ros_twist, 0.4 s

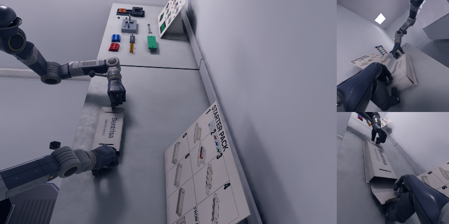R 472 -148 859, 15 19 -97, 62 75 24, 21, tips 17 22 107, 17 71 108, 6 44 74, -10 40 66, -21 39 60. L 474 160 874, 8 -56 -83, -12 82 -56, 11, tips 18 -28 106, 17 -66 108, 6 -43 74, -10 -41 66, -22 -39 60. Base. Camera 571 -805 1634, 12 78 -61, 99 -7 10

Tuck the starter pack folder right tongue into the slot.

right_twist: {linear: {x: 0.002, y: 0.021, z: 0.052}, angular: {x: -0.04, y: 0.03, z: 0.00}}
right_gripper: {position: 0.020}
right_thumb: {thumb_x: 0.000, thumb_y: 0.000, thumb_z: 0.000}
right_index: {index_x: 0.000, index_y: 0.000, index_z: 0.000}
right_middle: {middle_x: 0.000, middle_y: 0.000, middle_z: 0.000}
right_ring: {ring_x: 0.000, ring_y: 0.000, ring_z: 0.000}
right_little: {little_x: 0.000, little_y: 0.000, little_z: 0.000}
left_twist: {linear: {x: 0.000, y: 0.000, z: 0.000}, angular: {x: 0.00, y: 0.00, z: 0.00}}
left_gripper: {position: 0.011}
left_thumb: {thumb_x: 0.000, thumb_y: 0.000, thumb_z: 0.000}
left_index: {index_x: 0.000, index_y: 0.000, index_z: 0.000}
left_middle: {middle_x: 0.000, middle_y: 0.000, middle_z: 0.000}
left_ring: {ring_x: 0.000, ring_y: 0.000, ring_z: 0.000}
left_little: {little_x: 0.000, little_y: 0.000, little_z: 0.000}
cmd_vel: {linear: {x: 0.000, y: 0.000}, angular: {z: 0.000}}
